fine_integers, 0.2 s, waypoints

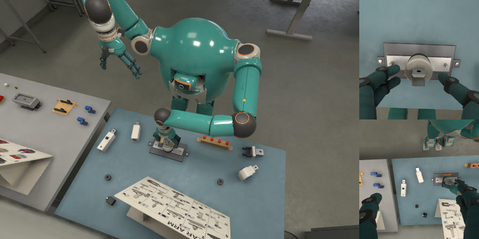R 290 -233 427, 0 0 -100, 0 100 0, 126, tips 0 -75 146, 12 74 147, -12 74 147. L 390 -32 86, 1 1 -100, -2 -100 -1, 65, tips 0 42 146, 12 -41 146, -12 -40 146. Base. Camera 760 155 967, -50 -16 -85, -28 96 -1
28987,-23320,42681,9,31386,22,12610,0,-7490,14558,1152,7363,14674,-1151,7364,14674,39002,-3225,8620,-31362,368,-148,6534,0,4191,14552,1152,-4082,14636,-1151,-4024,14614,0,0,0

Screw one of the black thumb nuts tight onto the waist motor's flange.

28979,-23309,42689,8,31384,21,12610,0,-7487,14560,1151,7360,14675,-1152,7360,14675,39682,-1229,12044,-31354,97,-155,6558,0,4175,14573,1152,-4059,14636,-1151,-4050,14615,4,1,0
